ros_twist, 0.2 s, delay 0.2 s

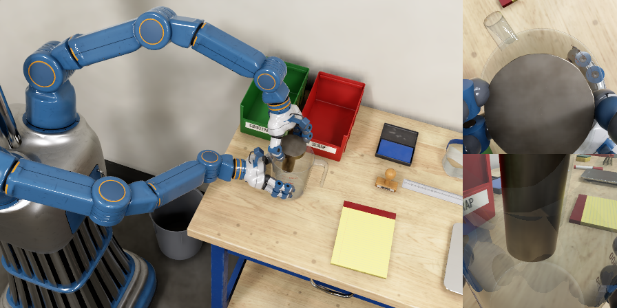R 700 232 66, 90 39 -17, 40 -92 0, 101, tips 0 -62 118, 16 63 118, -15 61 119. L 706 244 182, 39 -15 -91, -37 -93 0, 68, tips 0 46 116, 15 -45 118, -17 -44 117. Camera 890 -779 1404, -20 59 -78, 93 36 2

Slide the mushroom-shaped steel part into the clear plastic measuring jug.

right_twist: {linear: {x: 0.000, y: 0.000, z: 0.000}, angular: {x: 0.00, y: 0.00, z: 0.00}}
right_gripper: {position: 0.086}
right_thumb: {thumb_x: 0.000, thumb_y: 0.000, thumb_z: 0.000}
right_index: {index_x: -0.006, index_y: -0.007, index_z: 0.001}
right_middle: {middle_x: 0.000, middle_y: 0.000, middle_z: 0.000}
left_twist: {linear: {x: 0.001, y: -0.002, z: -0.004}, angular: {x: 0.00, y: 0.00, z: 0.00}}
left_gripper: {position: 0.053}
left_thumb: {thumb_x: 0.000, thumb_y: 0.000, thumb_z: 0.000}
left_index: {index_x: 0.000, index_y: 0.000, index_z: 0.000}
left_middle: {middle_x: 0.000, middle_y: 0.000, middle_z: 0.000}
